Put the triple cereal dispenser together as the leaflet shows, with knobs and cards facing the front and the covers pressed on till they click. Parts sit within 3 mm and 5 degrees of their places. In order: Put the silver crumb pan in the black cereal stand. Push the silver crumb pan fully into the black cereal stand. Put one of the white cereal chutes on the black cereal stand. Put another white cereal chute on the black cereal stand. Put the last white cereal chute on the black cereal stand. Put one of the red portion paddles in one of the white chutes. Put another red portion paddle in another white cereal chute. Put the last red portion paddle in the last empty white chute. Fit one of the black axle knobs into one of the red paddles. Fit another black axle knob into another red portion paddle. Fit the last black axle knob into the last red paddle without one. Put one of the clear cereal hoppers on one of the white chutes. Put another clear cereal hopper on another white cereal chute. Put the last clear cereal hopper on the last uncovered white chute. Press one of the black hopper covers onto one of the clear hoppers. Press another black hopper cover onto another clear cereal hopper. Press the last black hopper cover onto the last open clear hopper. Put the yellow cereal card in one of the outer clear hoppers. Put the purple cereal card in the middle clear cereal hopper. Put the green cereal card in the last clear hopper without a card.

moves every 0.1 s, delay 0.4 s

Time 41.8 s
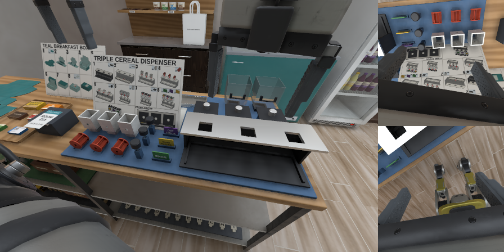C541 R525531300500600500588500452110e583496261 L433521349500600500412500548110e401487288 E528542

hold
R500497500 L500497500
R500490500e500491500 L500490500e500491500
R500482500e500482500 L500482500e500482500
R500477500e500478500 L500477500e501478500
R500476500e499478500 L500476500e502478500
R500479500e500479500 L500478500e501479500
R500485500e502482500 L500485500e498482500
R500493500e502489501 L500494500e497489500
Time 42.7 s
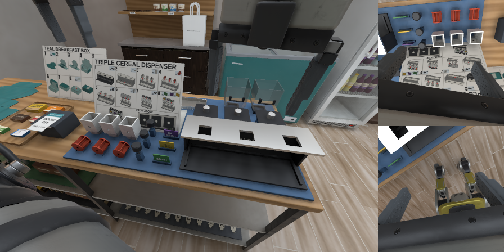C541 R525531300500600500588500452110e583497261 L433520349500600500412500548110e401488288 E528542

L500499500
hold
hold
hold
R506498501503500500500e506494493 L502498500504500500500
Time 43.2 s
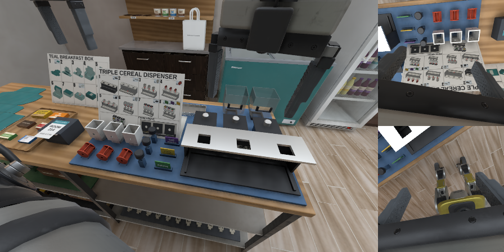C541 R525532300500600500588500452110e583497261 L433521349500600500412500548110e401487288 E528542

R514497502506500501500e513489485 L505496499508500500500
R524495502510501501500e524493479 L510493497514500499500
R533493502514501501500e533499474 L515492497520500499500
R542492500517502500500 L519494496525500499500
R548491497519503499500 L521495494527500498500
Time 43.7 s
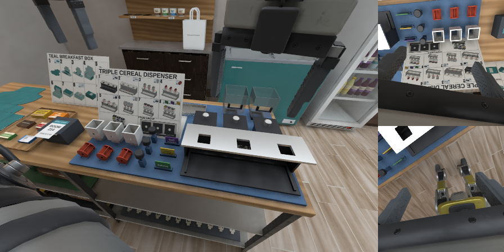C541 R527531300500600503588502452110e584495260 L434521349500600504412498548110e401487287 E528542

R550490493518503497500 L520495494526500498500
R550490490515504496500 L518497495522500498500
R550491487513505494500 L513499496516500499500
R550492485512505492500 L508499498510501499500
R550492483510505491500e518510457
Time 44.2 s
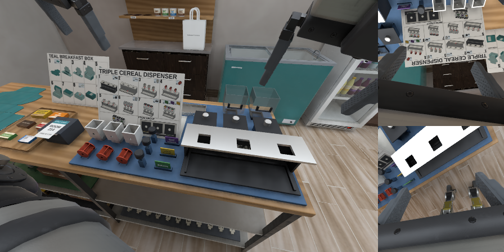C541 R549527300501594533586516451110e602495244 L443517347503589546412480543110e392493278 E528542

R550491481507505489500e514509458 L501500500501500500500
R550492480506505487500e511511462 L500500500
R550492479505505485500e508512465
R550492478503505484500e505512467
R549492477501504482500
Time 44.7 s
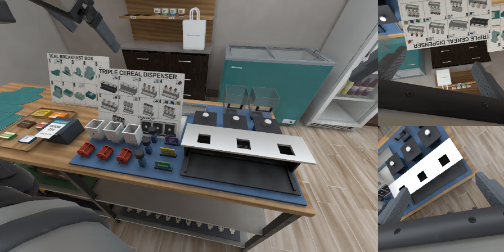C541 R574523292515584552584517448110e617501219 L448516345505577564412473539110e388498274 E528542

R550492477499504480500
R549493478498504479500
R544493481497502480500
R536494485497501482500
R525496490498501487500
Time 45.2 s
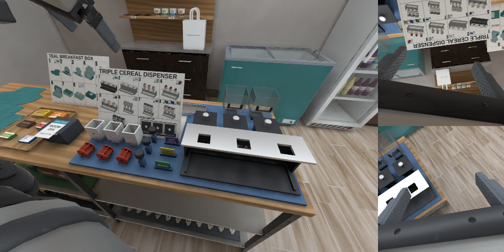C541 R602518280542571556582497442110e621509199 L448516345505576564412473538110e388498274 E528542

R515498494498501492500
R508499497499501496500
hold
hold
hold
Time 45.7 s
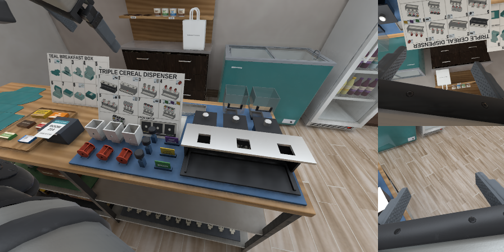C541 R624515270567554551573466440110e621517187 L448516345505576564412473538110e388498274 E528542

B500500502
B500500510
B500500521
L499500500 B500500531
R499499501 B500500541
B500500550
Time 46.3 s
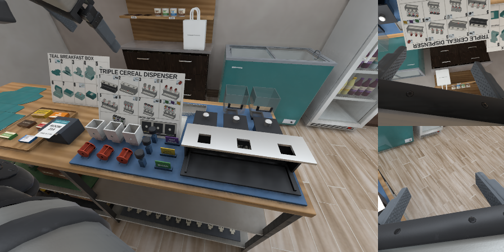C541 R626515269569553550571464440110e621517186 L448516345504576564412473538110e388498274 E528542

L499500500 B500500558
B500500564
R499500501 B500500570
L500500499 B500500574
B500500576
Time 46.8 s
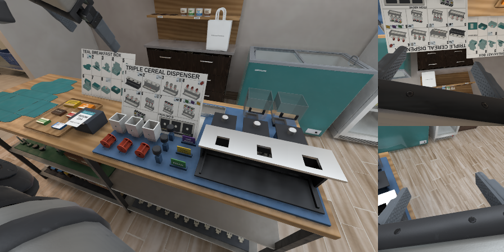C541 R625514269568553550571464440110e621517184 L448516345505576564412473538110e389498276 E528542

B500500577
B500500576
B500500574
B500500571
B500500566
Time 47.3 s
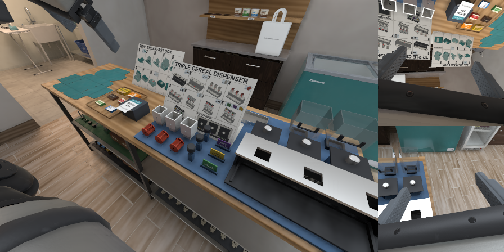C541 R625514270568553550571464440110e620517183 L448516345505576564412473538110e389498276 E528542

B500500559
B500500552
R501500499 B500500543
B500500533
L501500501 B500500523
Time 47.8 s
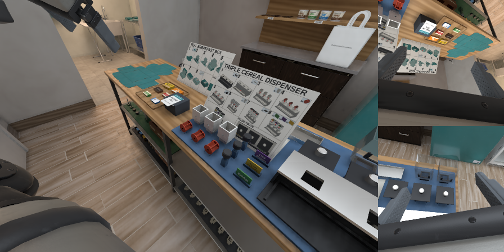C541 R625514270569553550571464440110e621517184 L448516345505576564412473539110e389498276 E528542

R500500499 B500500513
L501500500 B504500504
R500500499 B515500500
B528500499
B534500500
